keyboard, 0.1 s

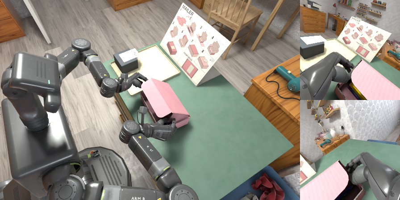R 96 762 385, 42 56 72, 87 -1 -50, 4, tips 15 35 125, 26 56 127, 5 51 125, -10 43 56, -22 42 51. L -6 764 592, 83 55 -9, -12 1 -99, 3, tips 14 -38 125, 27 -58 128, 7 -54 126, -10 -43 56, -22 -42 51. Base. Camera 876, 0 84 55, 100 0 0

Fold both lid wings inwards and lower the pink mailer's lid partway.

R> x4 L> x3 thumb 1 -1 0 index -1 1 -1
